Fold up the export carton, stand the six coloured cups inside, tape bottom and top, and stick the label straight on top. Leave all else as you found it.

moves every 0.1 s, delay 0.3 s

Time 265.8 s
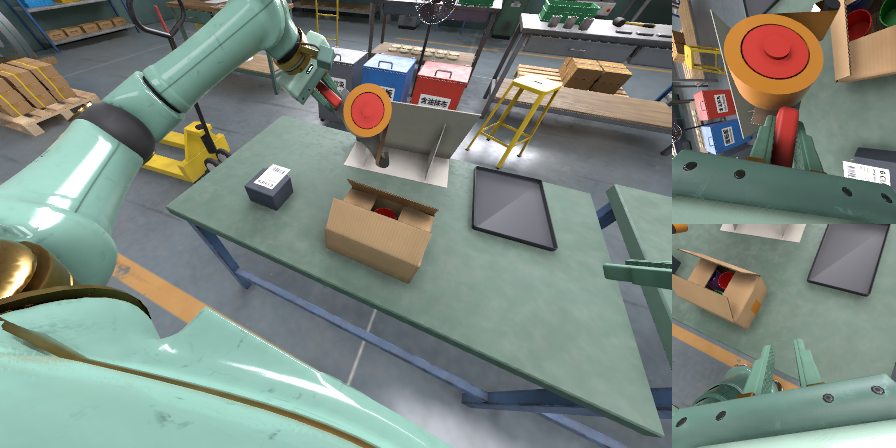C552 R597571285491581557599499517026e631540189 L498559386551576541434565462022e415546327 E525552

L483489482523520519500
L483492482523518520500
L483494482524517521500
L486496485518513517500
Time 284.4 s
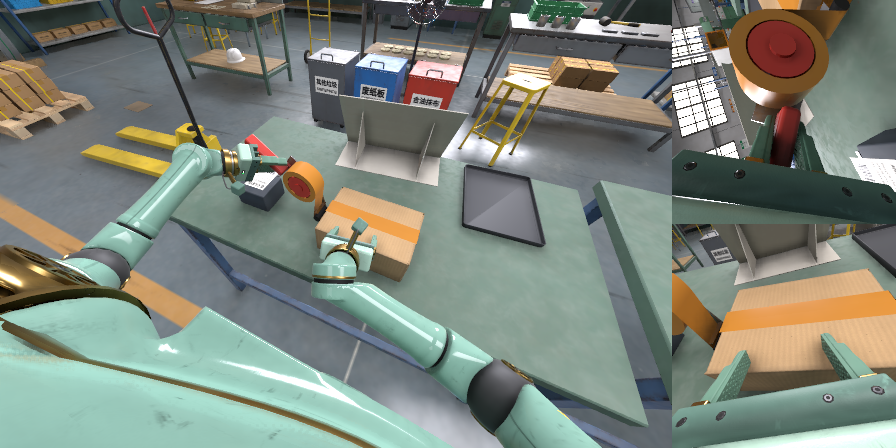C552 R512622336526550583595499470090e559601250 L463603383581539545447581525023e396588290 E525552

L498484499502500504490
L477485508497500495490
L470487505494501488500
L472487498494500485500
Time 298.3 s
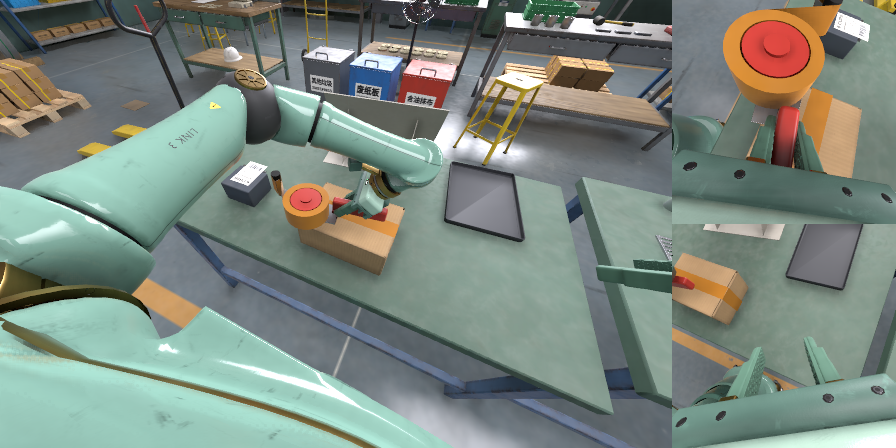C552 R598572285491581558599499516050e626574203 L501605343436575517527501596022e471538329 E525552

L501498500500500502500 B504445501
B505443501
B505442501
B504441501
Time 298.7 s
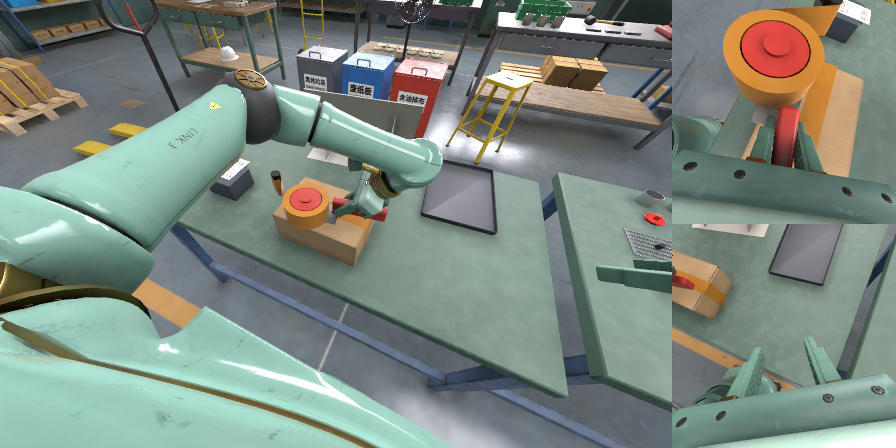C552 R598572285491581558599499516050e624574204 L501605343436575517527501596022e469538329 E525552

B504441501
B505440501
B505442501
B505442501
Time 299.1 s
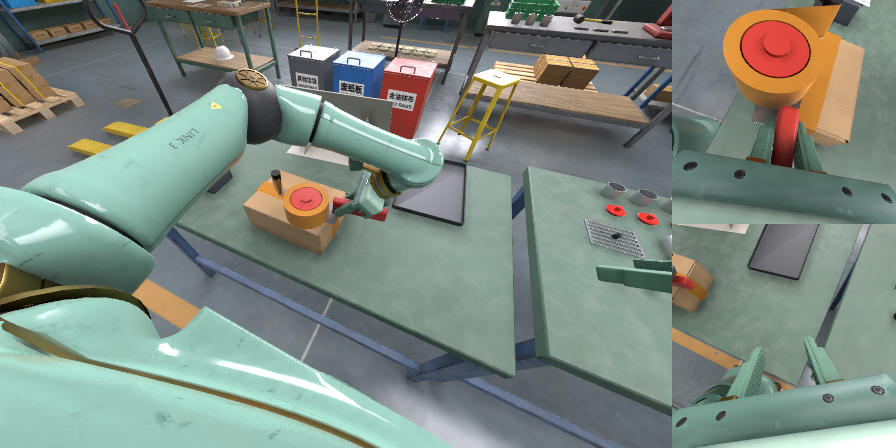C552 R598572285491581558599499516050e624574204 L501605343435574517527501596022e469538329 E525552

B504444501
L499498499 B504447501
B504451501
B504453501
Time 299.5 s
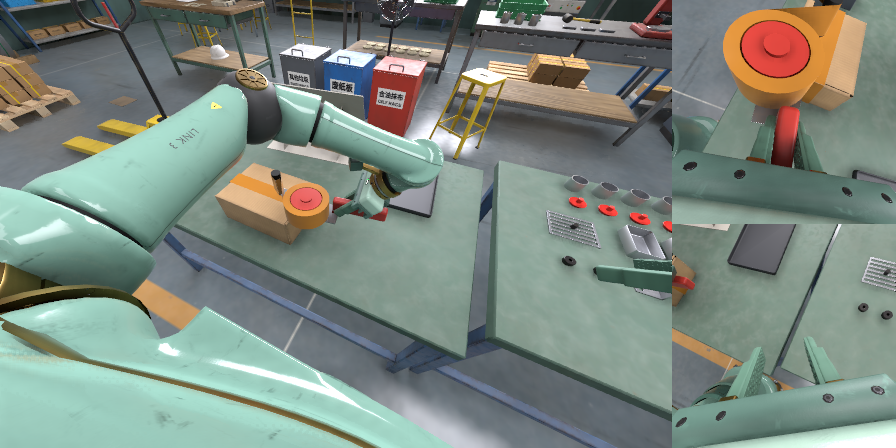C552 R598572285491581558599499516050e627574203 L501605343435574517527501596022e472538328 E525552

R499499500 B503457501
B503462501
B503466501
B502471500
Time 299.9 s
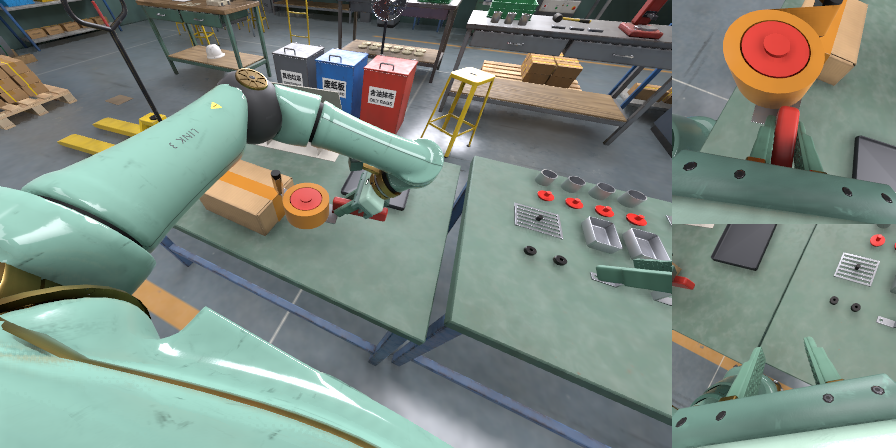C552 R597572285491581558599499516050e626574203 L501605343435574517527501596022e471538329 E525552

B501477500
B501483500
B501488500
B501494501
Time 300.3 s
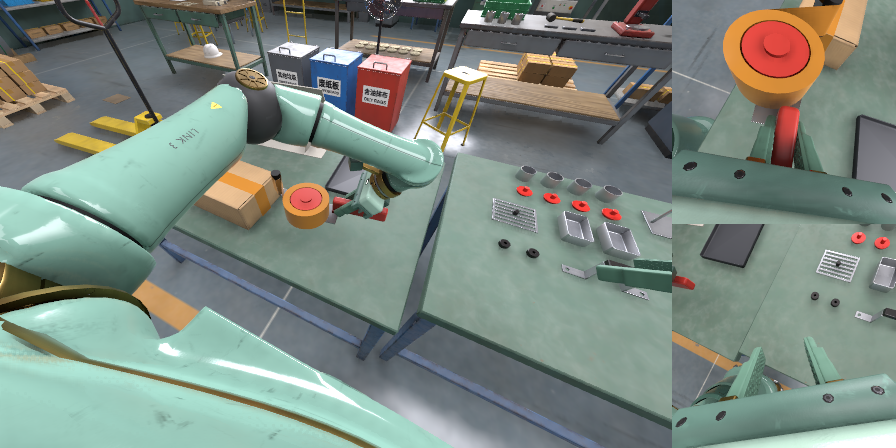C552 R597572285491581558599499517050e624574204 L501605343435574517527501596022e469538329 E525552

hold
hold
hold
hold
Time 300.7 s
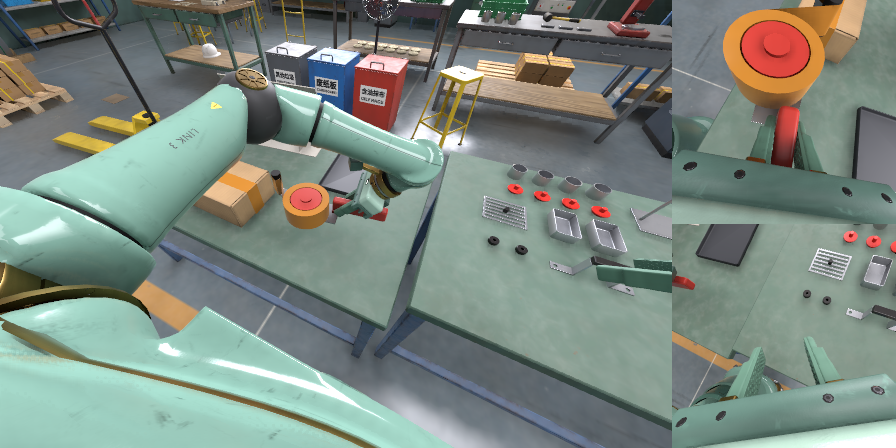C552 R597572285491581558599499517050e623574204 L501605343435574517527501596022e469538330 E525552

hold
hold
L500502499
L500518498
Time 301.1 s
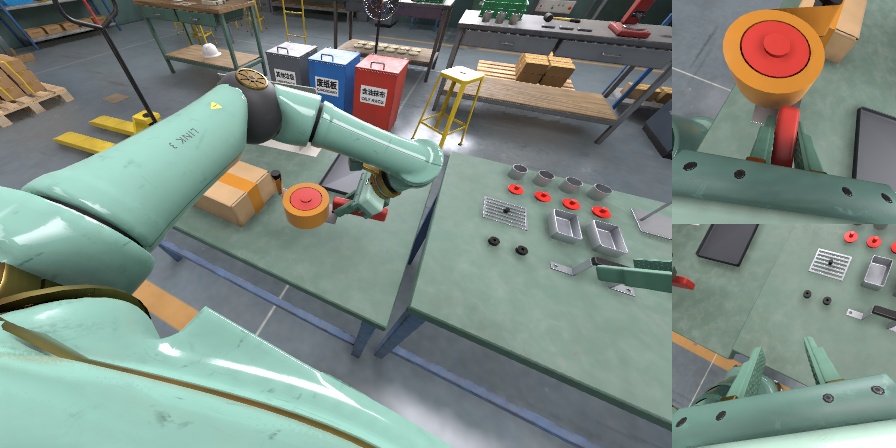C552 R597571285491581558599499516050e624574204 L501605343435574517527501596022e469538330 E525552

L499535498
L499543498
L499544497
L499545496
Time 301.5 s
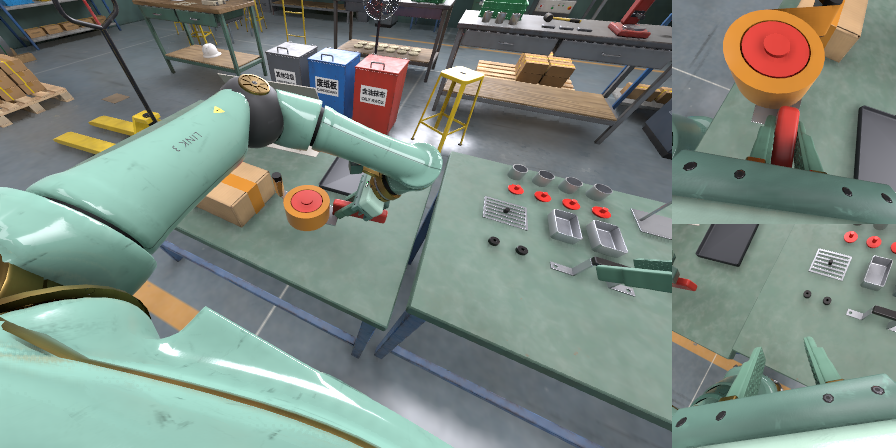C552 R598571285491581558599499516050e624574204 L501611342435574517527501596022e470545329 E525552

L499541496
L499525497
hold
L500499499
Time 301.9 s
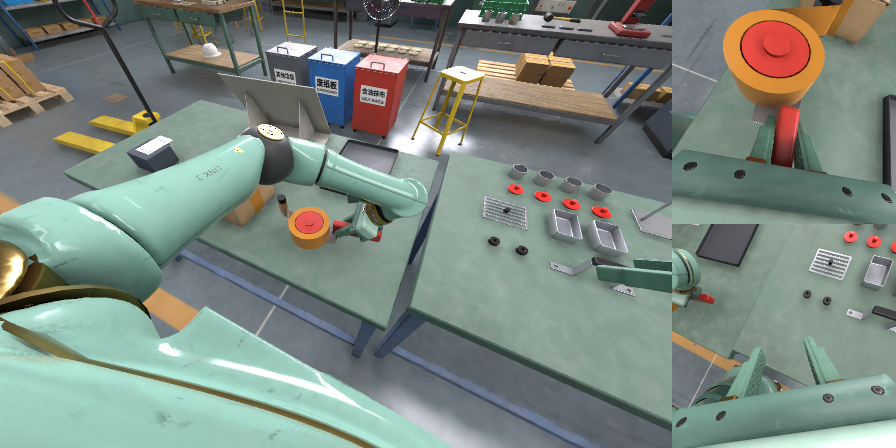C552 R598571285491581558599499516050e624574204 L501628342435574517527501596022e471557326 E525552

hold
hold
hold
hold
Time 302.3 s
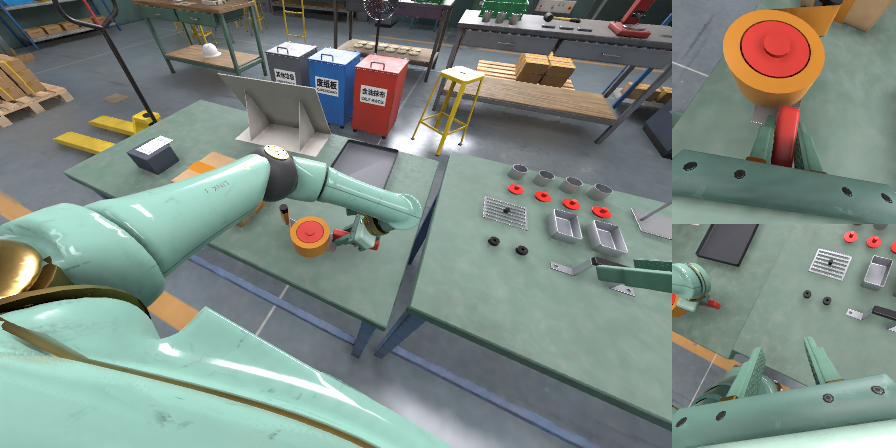C552 R598571285491581558599499516050e624574204 L501635341435574517527501596022e471563324 E525552

L499498499
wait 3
L500513500
L500527500
L500526499
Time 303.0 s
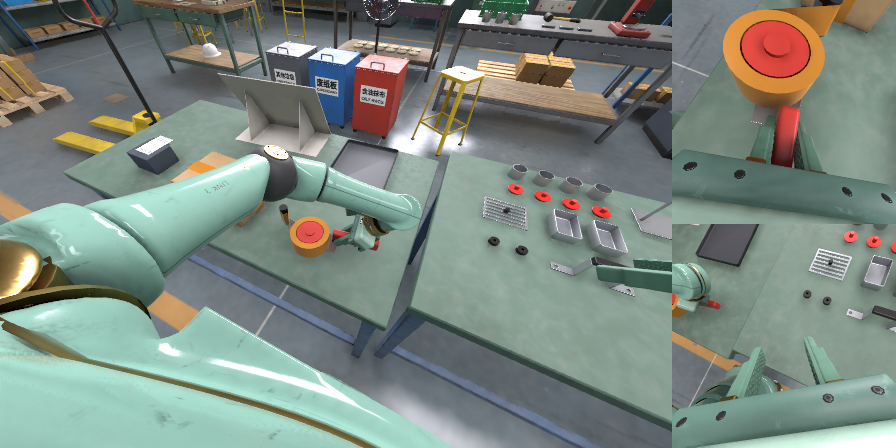C552 R598571285491581558599499516050e624574204 L501635341435574517527501596022e471563324 E525552

L500516499
L500507499
L499502499500500500528
hold
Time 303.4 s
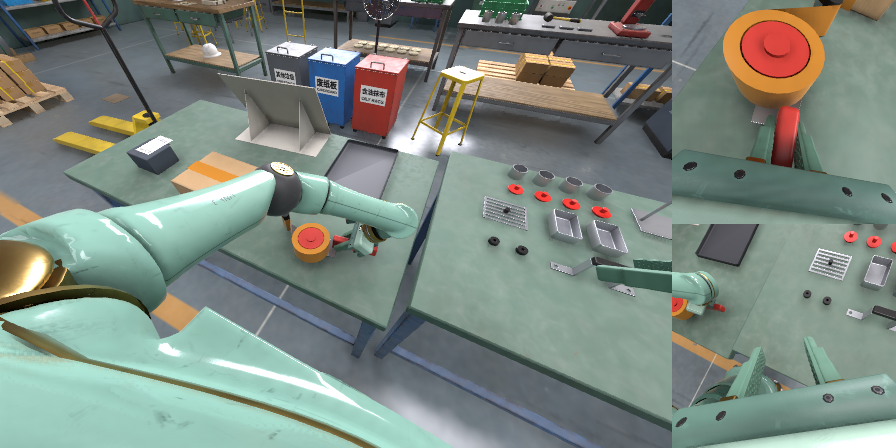C552 R597571285491581558599499516050e624574204 L501645341435574517527501596022e473570320 E525552

hold
hold
hold
hold
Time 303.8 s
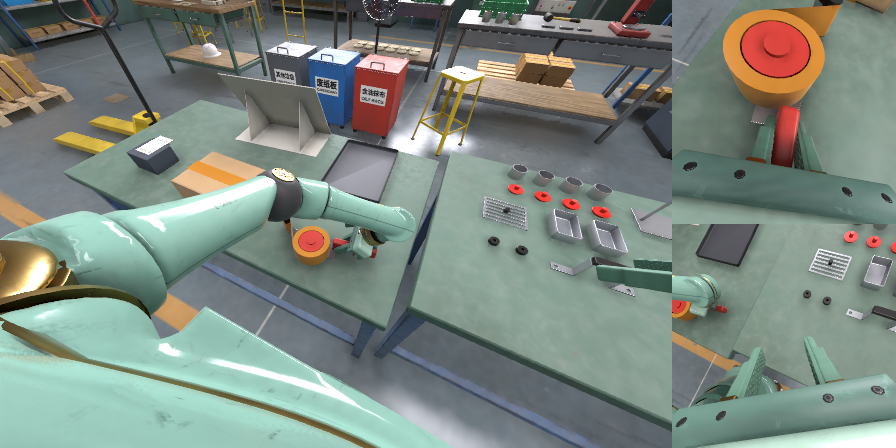C552 R598571285491581558599499516050e624574204 L501646341436575517527501596022e473571320 E525552

L500497499
L505484498
L509469497
L511462496
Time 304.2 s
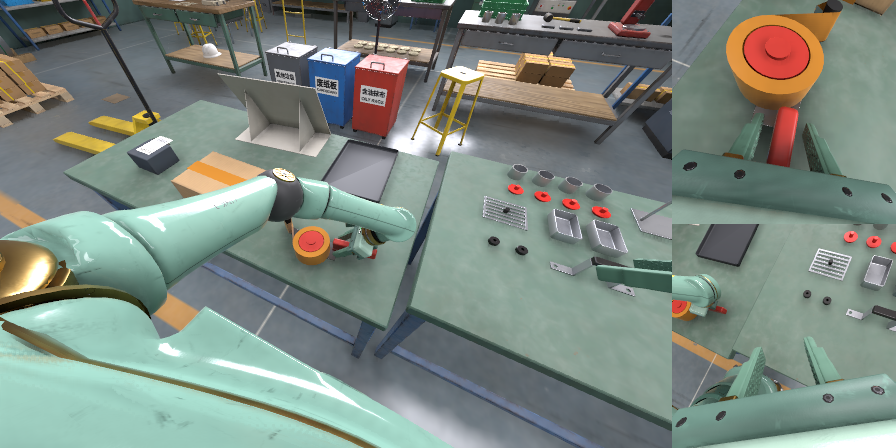C552 R598572285491581558599499516050e624574204 L501646341435574517527501596050e473571320 E525552

L509465496501497499520
L503481492504486493500
L496499488507474487500
L494505488508468485500
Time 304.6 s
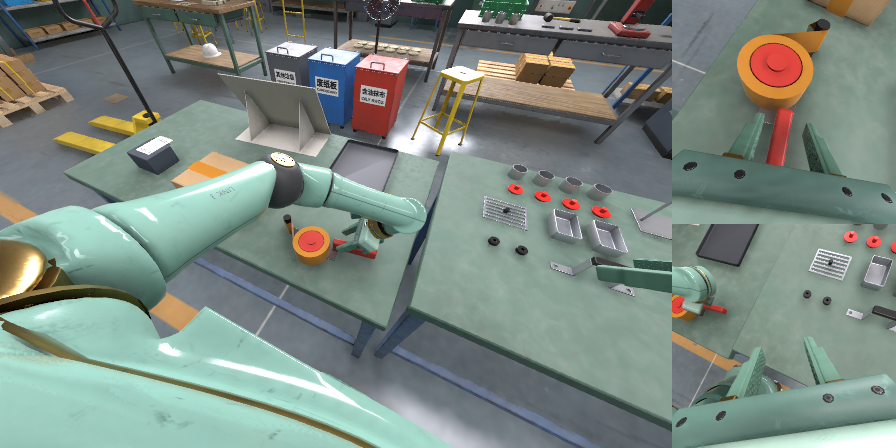C552 R598572285491581558599499516050e624574204 L504635340436574518527501596050e474563323 E525552

L496503489508466486500
L497500491508465487500
L497497493508465488500
L497495495507465489500
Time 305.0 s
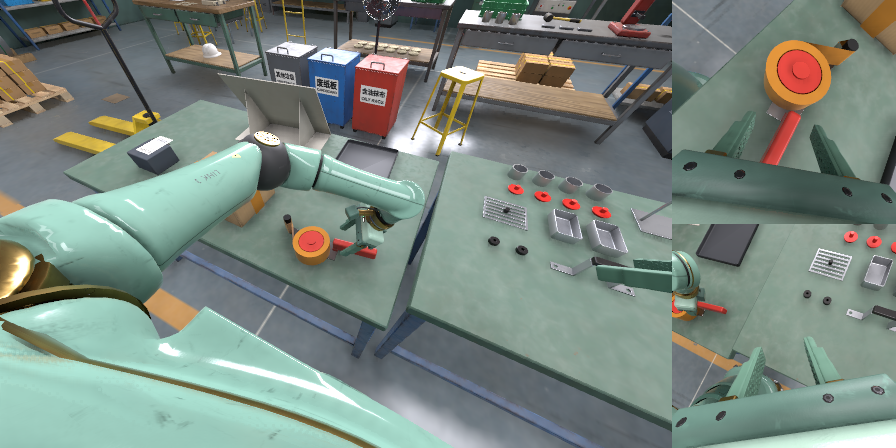C552 R598571285491581558599499517050e624574204 L504631335447585503486488598070e465557328 E525552

L497493497506465490500
L498490498505465490500
L498488499504464491500
L497486502504464492500
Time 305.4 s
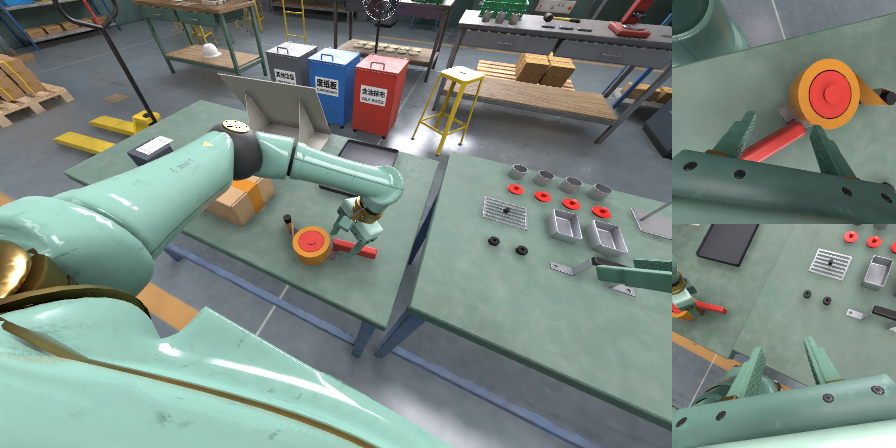C552 R598571285491581558599499517050e624574204 L502630333465593490436484575070e452554331 E525552

L496484504504464492500e470486501
L494483504502464493500
L493481505501464493500
L493479506501464493500
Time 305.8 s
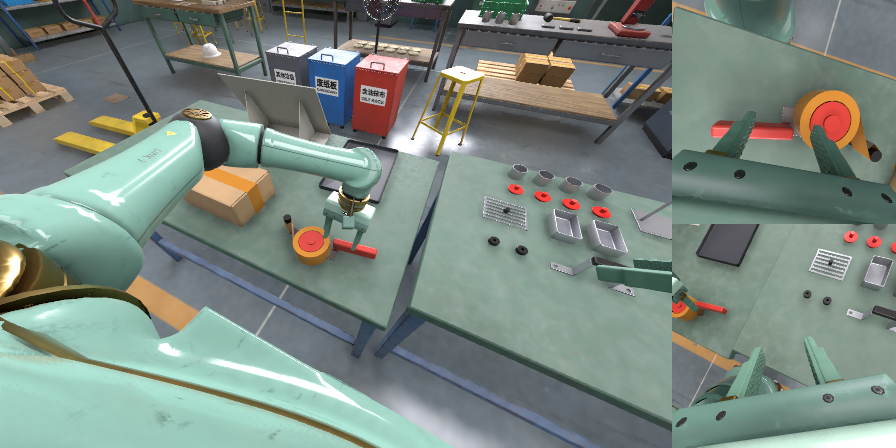C552 R598572285491581558599499517050e624574204 L501624333486598483404491527070e438549332 E525552

L491478507501464493500
L491477507500464493500
L490476508499464493500
L489474509499464493500
